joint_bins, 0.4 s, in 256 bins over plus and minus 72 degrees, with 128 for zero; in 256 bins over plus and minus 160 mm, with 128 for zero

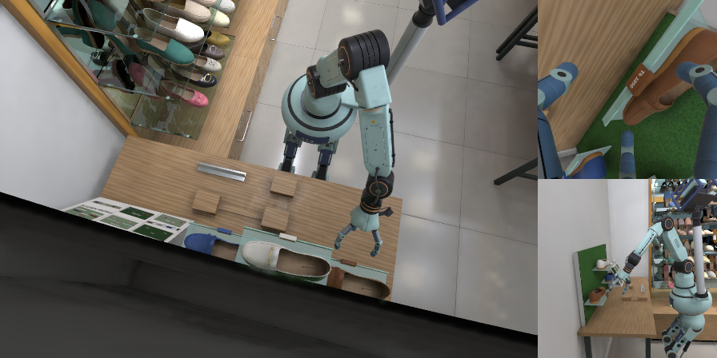R joints -30 17 114 -59 22 78, 505 212 216, 55 0 -83, 83 4 55, 116, tips 0 -67 147, 57 33 147, -57 33 147. Torso joints 280. Base. Camera 737 -12 1291, -33 -9 -94, -24 97 -1

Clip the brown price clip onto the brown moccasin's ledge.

117 110 148 122 134 142 212 128 128 128 128 128 128 128 128 128 128 128 128 128
